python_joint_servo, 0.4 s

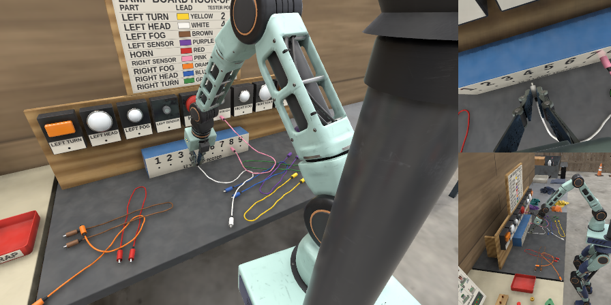R joints -17 33 -2 108 -9 14 16, 608 143 59, 44 6 -90, 14 -99 0, 13. Torso joints 360. Base. Camera -158 268 558, 81 -28 -52, -33 -94 -1
arm.servo_j([-0.298, 0.575, -0.037, 1.877, -0.155, 0.241, 0.272])
arm.gripper.move(0.013)
torso.move(0.360)
base.move(0.000, 0.000, 0.000)

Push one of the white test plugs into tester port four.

arm.servo_j([-0.292, 0.591, -0.031, 1.847, -0.153, 0.257, 0.266])
arm.gripper.move(0.000)
